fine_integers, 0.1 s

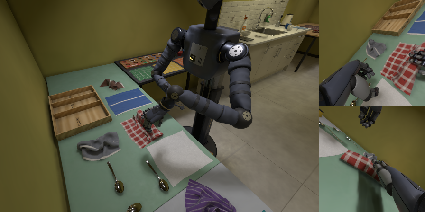R 428 -8 1, 47 -1 -88, 88 -1 47, 29, tips 55 104 74, 27 143 97, 4 153 102, -17 145 97, -40 123 85. L 543 158 161, -8 0 -100, -92 38 8, 35, tips 15 -22 124, 21 -72 125, 4 -72 125, -12 -72 122, -27 -74 110. Base. Camera 860 634 732, -47 -64 -61, -82 58 2
42794,-819,78,19587,19279,4783,2884,5529,10431,7404,2673,14302,9653,407,15327,10194,-1738,14469,9724,-3998,12257,8493,54253,15769,16051,17058,-25541,-686,3468,1545,-2188,12423,2102,-7150,12532,417,-7162,12486,-1243,-7150,12200,-2717,-7351,10959,0,0,0

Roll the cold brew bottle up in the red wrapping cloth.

42807,-813,-138,19587,19282,4786,2934,5522,10465,7417,2678,14302,9650,402,15336,10184,-1749,14524,9699,-3944,12290,8546,54251,15760,16053,17058,-25541,-686,3474,1530,-2128,12470,2105,-7144,12534,409,-7250,12552,-1211,-7081,12173,-2795,-7291,10988,-3,0,-2
